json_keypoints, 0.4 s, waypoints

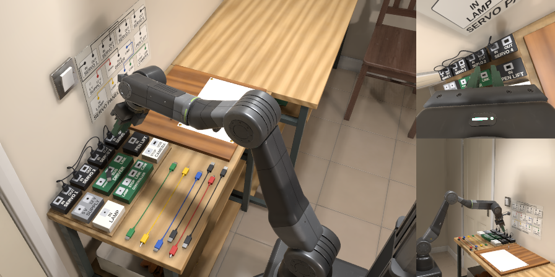R 716 -115 117, 45 20 -87, -26 -90 -35, 24. Base. Camera 99 615 1045, 27 -63 -72, -91 -40 1
{"arm": {"points": [661.6, -139.2, 220.8, 721.6, -95.0, 124.3, 710.3, -134.6, 109.1]}, "base": [0.0, 0.0, 0.000]}

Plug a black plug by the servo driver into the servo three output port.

{"arm": {"points": [676.1, -131.2, 224.6, 723.1, -66.4, 131.3, 694.8, -104.0, 106.2]}}
